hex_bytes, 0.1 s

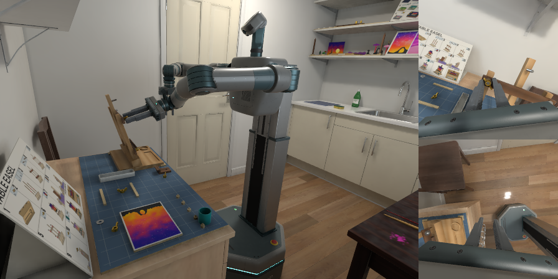R -238 307 1453, 0 100 0, 96 0 29, 30. L -372 257 1059, -82 28 -50, -57 -47 68, 25. Base. Camera 1324, 2 31 95, 100 -5 0

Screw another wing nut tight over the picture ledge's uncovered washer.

7E17F38027FA7FC800BE58068067CB800800800CD3800800800
